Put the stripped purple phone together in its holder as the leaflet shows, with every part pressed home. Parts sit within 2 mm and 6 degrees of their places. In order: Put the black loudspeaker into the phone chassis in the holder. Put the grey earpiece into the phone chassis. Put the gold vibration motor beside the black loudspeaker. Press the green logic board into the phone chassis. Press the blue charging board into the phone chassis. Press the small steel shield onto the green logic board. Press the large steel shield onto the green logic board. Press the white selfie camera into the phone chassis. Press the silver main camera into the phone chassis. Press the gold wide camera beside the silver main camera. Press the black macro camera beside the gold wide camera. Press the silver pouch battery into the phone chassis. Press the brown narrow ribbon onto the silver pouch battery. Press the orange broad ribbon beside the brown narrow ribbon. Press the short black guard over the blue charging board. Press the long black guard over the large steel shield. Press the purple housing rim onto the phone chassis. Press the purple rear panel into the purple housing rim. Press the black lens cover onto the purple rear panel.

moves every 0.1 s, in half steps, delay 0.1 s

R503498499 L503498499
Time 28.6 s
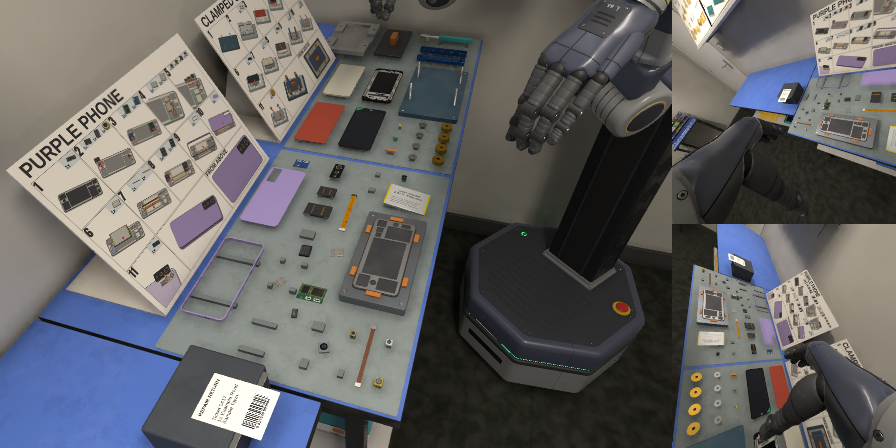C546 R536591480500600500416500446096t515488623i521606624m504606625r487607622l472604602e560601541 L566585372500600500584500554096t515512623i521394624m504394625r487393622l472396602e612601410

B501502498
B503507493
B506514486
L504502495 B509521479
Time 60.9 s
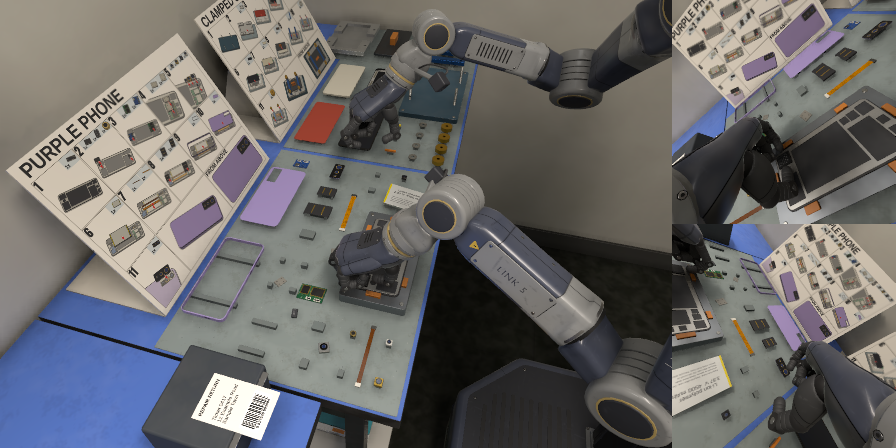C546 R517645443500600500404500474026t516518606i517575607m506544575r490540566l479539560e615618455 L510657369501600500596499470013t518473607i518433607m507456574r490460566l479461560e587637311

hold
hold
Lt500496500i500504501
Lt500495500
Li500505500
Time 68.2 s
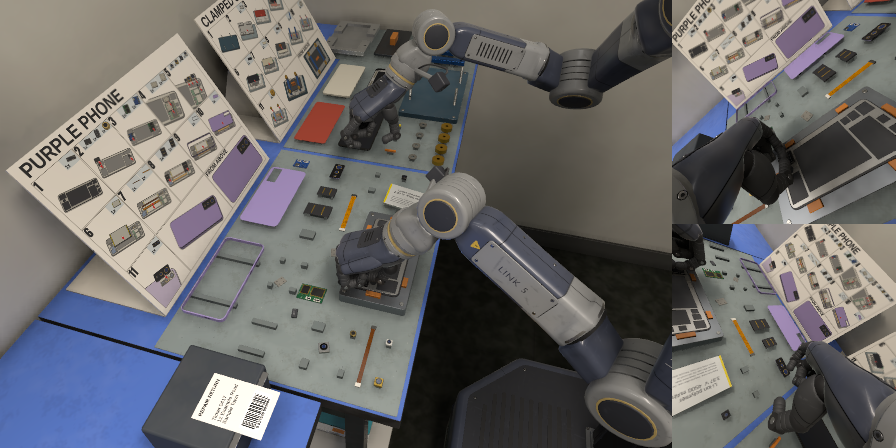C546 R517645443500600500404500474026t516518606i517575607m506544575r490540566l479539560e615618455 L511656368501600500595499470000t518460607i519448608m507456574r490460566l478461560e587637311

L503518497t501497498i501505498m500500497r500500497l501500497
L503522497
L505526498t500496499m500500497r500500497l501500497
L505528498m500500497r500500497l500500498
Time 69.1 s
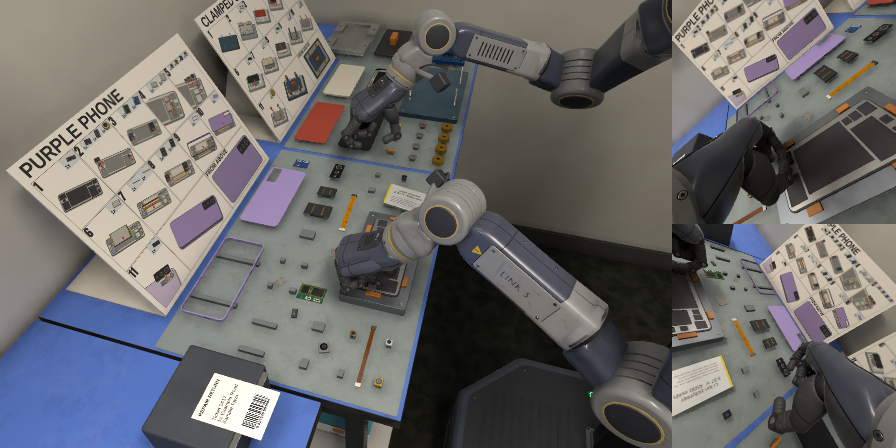C546 R518645443500600500404500474026t516518606i517575607m506544575r490540566l479539560e615618455 L510657368499600502595502470000t518461605i520450606m507456567r490460560l479460554e588637310

hold
L506532496495500496500
hold
Lm500500499r500498499l500499499
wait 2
L505528498
L504524500
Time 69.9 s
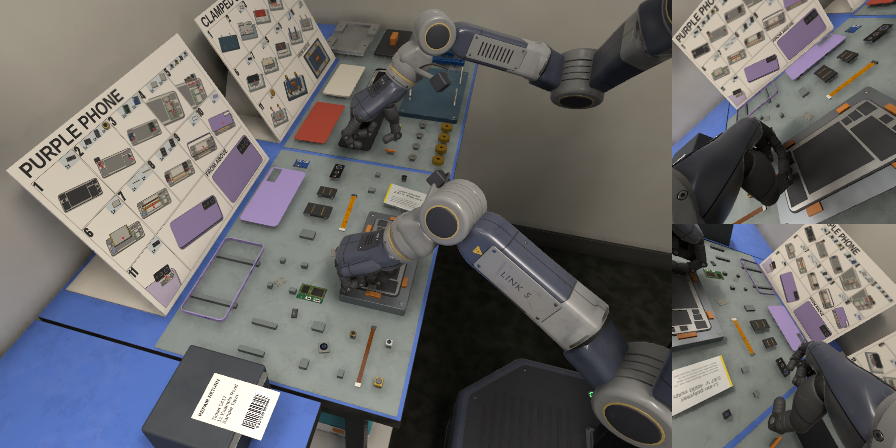C546 R518645443500600500404500474026t516518606i517575607m506544575r490540566l479539560e615618455 L510657368498600502595502470000t518461605i520450605m507455564r490458557l478459552e588637310

L504518500
L506512500
L506506500t500498500i500500501m499500502r500501502l501500501
L504500500t500501500i499495501m499499504r500503504l501501504
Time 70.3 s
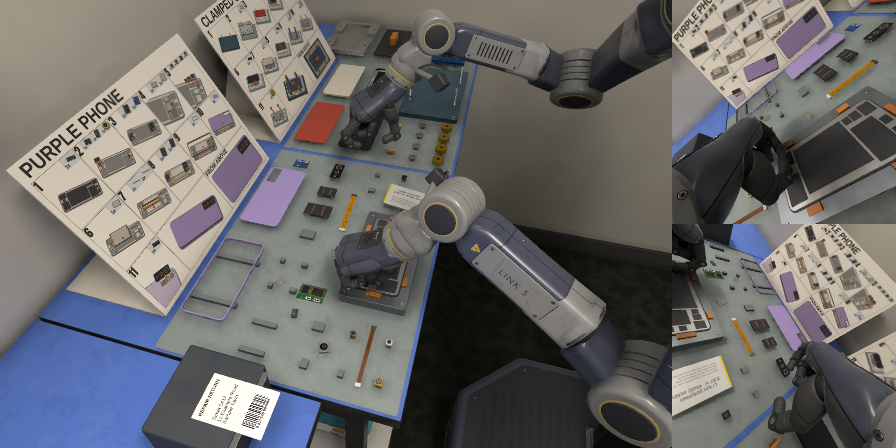C546 R517645443500600500404500474026t516518606i517575607m506544575r490540566l479539560e615618455 L510657368499600501595501470000t518460605i520450606m507455564r490458557l478459552e588637311

L504496501t500512501i498484501m500501505r500500505l501502506
L502494501i498482501r500501504l500501503
L502494501t500511502m500500503l500500502
Lt499505500i499496500m500500505r500500502l500500502
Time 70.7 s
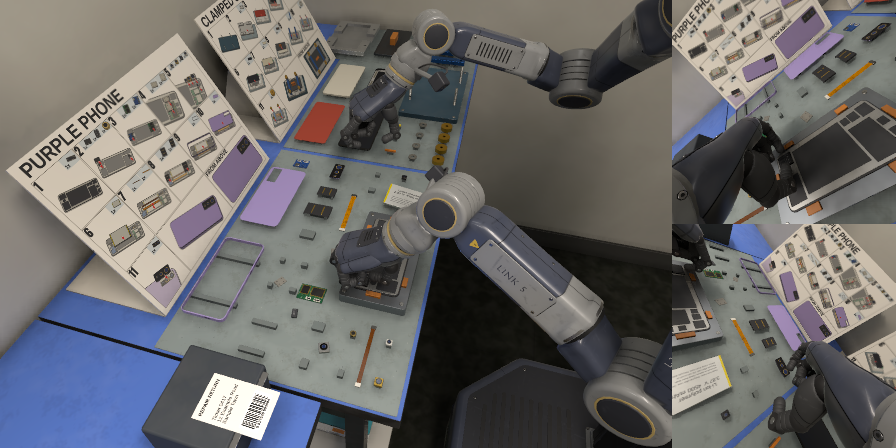C546 R517645444500600500404500474026t516518606i517575607m506544575r490540566l479539560e615618455 L510656369500600500595500470010t518471606i518434608m507456569r490459563l479460557e587637311

L501498498t500502500r500500502
Li500501500m500501503r500500502
Lr500500502l500501501
L501502496
L501504496
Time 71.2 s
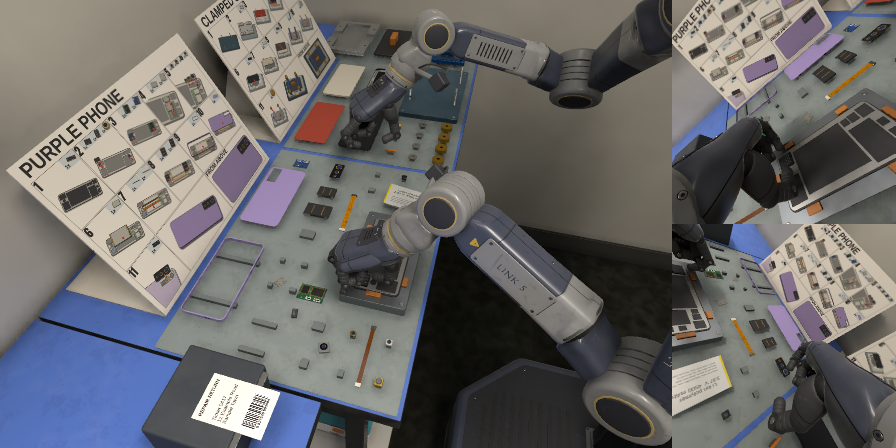C546 R517645443500600500404500474026t516518606i517575607m506544575r490540566l479539560e615618455 L510656369500600500595500470014t517474607i517432608m506457574r490460566l479461559e587637311

L501506496
L503506497
L503504499
L501502498
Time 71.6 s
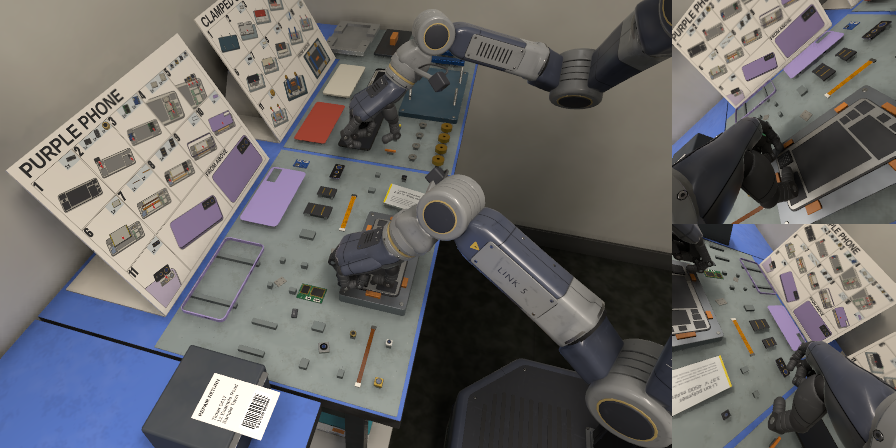C546 R517645443500600500404500474026t516518606i517575607m506544575r490540566l479539560e615618455 L510657368500600500595500470014t517474607i517432608m506457574r490459566l479461560e587637311

L501502498
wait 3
L501502498
hold
hold
Lt500495500i500505500
hold
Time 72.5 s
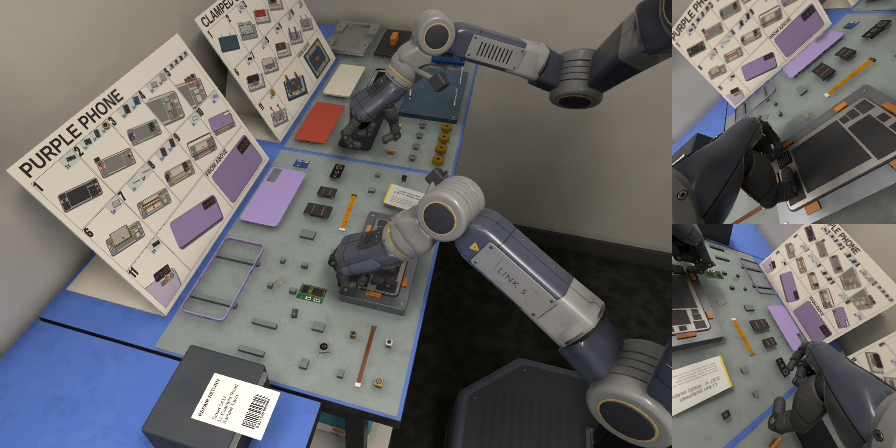C546 R517645443500600500404500474026t516518606i517575607m506544575r490540566l479539560e615618455 L510658369500600500595500470014t517474606i517432608m506457574r490459566l479461560e587637311

hold
Li500499500
hold
Lt500501499i500503499m500500499r500500499
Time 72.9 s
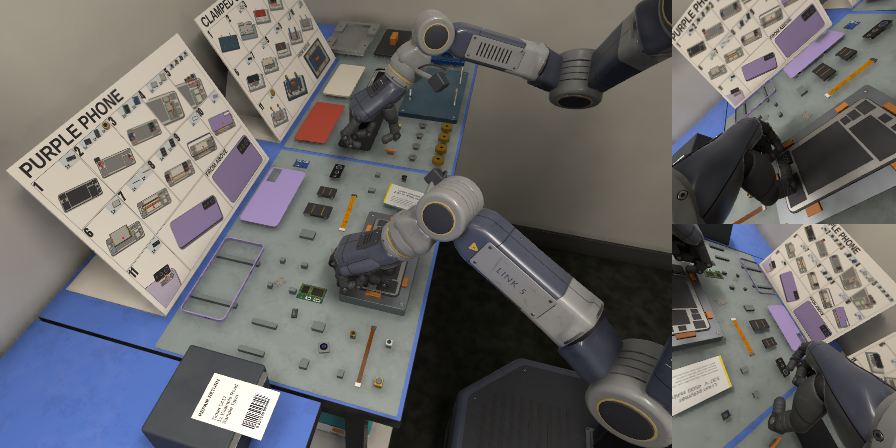C546 R517645443500600500404500474026t516518606i517575607m506544575r490540566l479539560e615618455 L510658369500600500595500470008t517469606i517435608m506457574r490459566l479461560e587637311

Lt500500499i501505499m500500497r500500497l501500497
hold
Li501505498m500500497r500500497
L503498499m500500497r500500497l500500497
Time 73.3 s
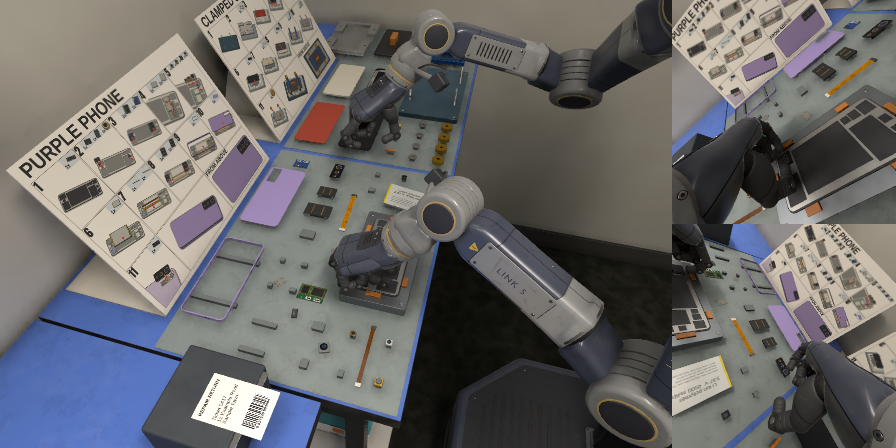C546 R517645443500600500404500474026t516518606i517575607m506544575r490540566l479539560e615618455 L510658369500600500595500470008t517469606i518435608m506457572r490460564l479461557e587637311

Lm500500497r500500497
Lt500498500i500504500m500500497r500500497l500500498
Lt500497499m500500497r500499497l500499498
Lm500500497
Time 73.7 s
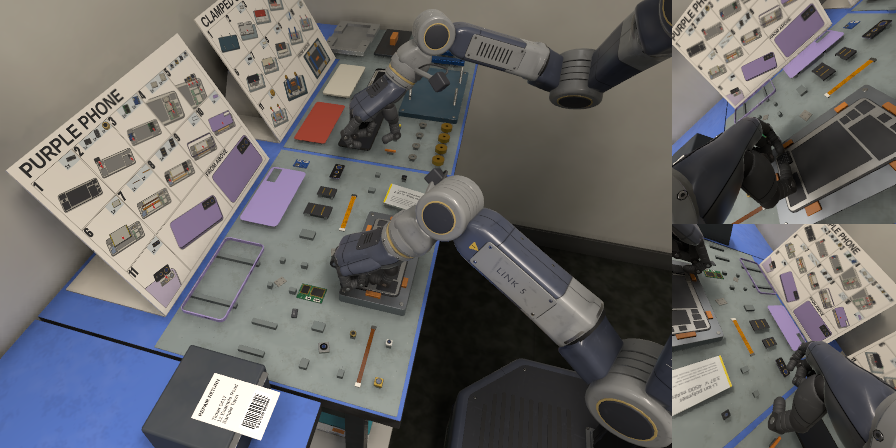C546 R517645443500600500404500474026t516518606i517575607m506544575r490540566l479539560e615618455 L510657369500600500595500470006t517469606i518439606m506457568r490460560l479461555e587637311

Lt501496499i501504499m500499498
Lm500499498r499499499l500499499
hold
L501500498l500499499
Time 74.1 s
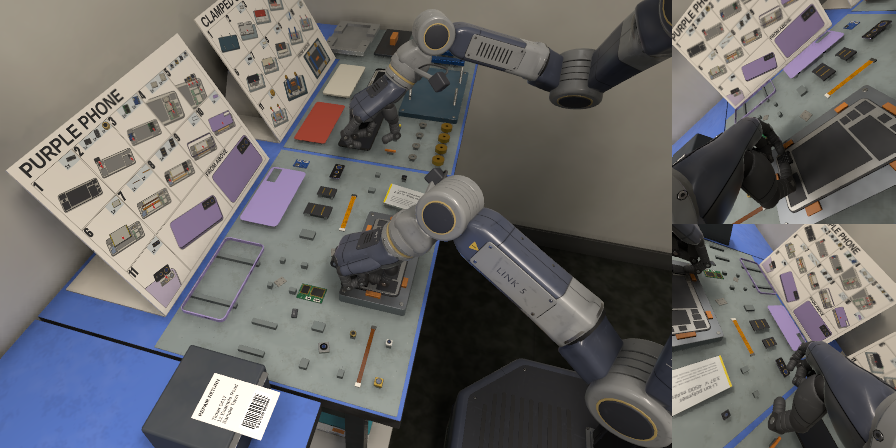C546 R517645443500600500404500474026t516518606i517575607m506544575r490540566l479539560e615618455 L510657369500600500595500470006t518468606i518439608m506456565r490459558l479460553e587637311

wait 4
L501498498
hold
hold
hold
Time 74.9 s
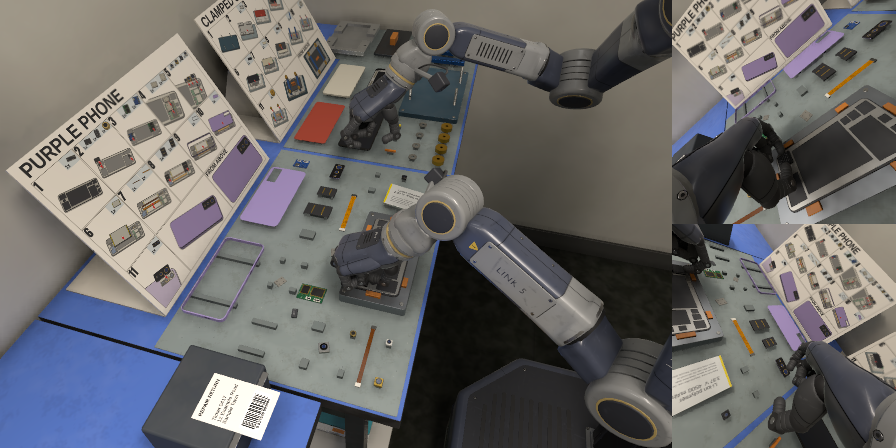C546 R517645443500600500404500474026t516518606i517575607m506544575r490540566l479539560e615618455 L510657369500600500595500470006t518468606i518439608m506456564r490458558l478459552e587637311

hold
hold
hold
L501498498
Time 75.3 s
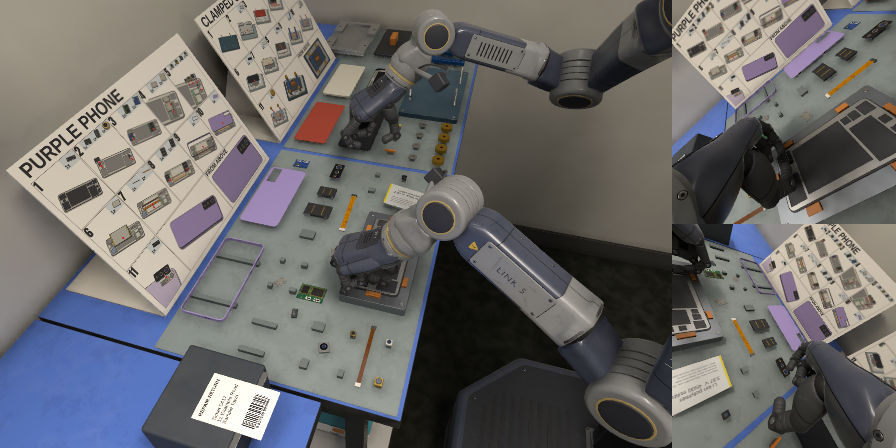C546 R517645443500600500404500474026t516518606i517575607m506544575r490540566l479539560e615618455 L510657369500600500595500470006t518468606i518439608m506456564r490458558l478459552e587637311

hold
hold
Lt499498499i500503498m500500501
Lt499499499m500500502r500500501l501500501
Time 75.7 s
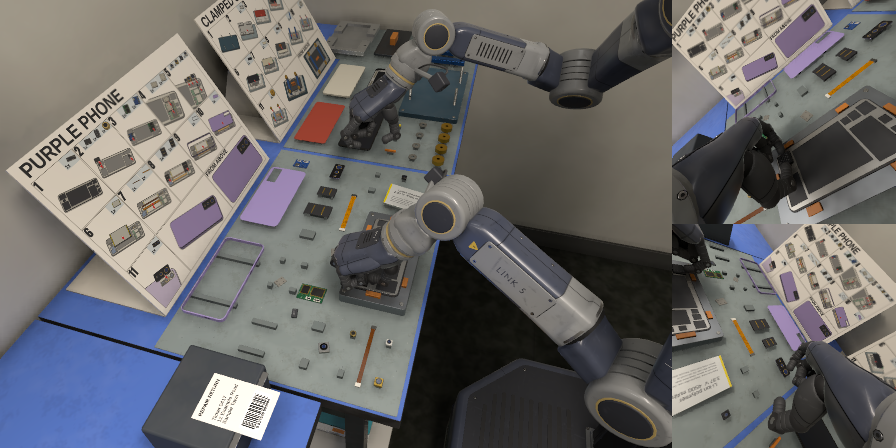C546 R517645443500600500404500474026t516518606i517575607m506544575r490540566l479539560e615618455 L510657369500600500595500470006t518468607i518439608m506456564r490458558l478459552e587637311

Lm500500503r500500502l501501502
hold
hold
L503500499
